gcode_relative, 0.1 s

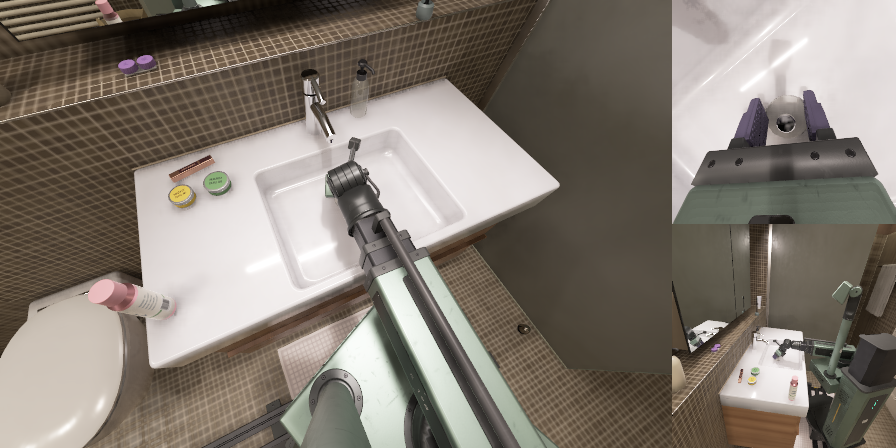R 307 469 751, 39 34 -86, 67 -74 0, 46. Base. Camera 2 214 1300, 34 32 -88, 69 -73 0

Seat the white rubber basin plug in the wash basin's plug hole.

G91 G1 X0.0 Y0.1 Z6.4
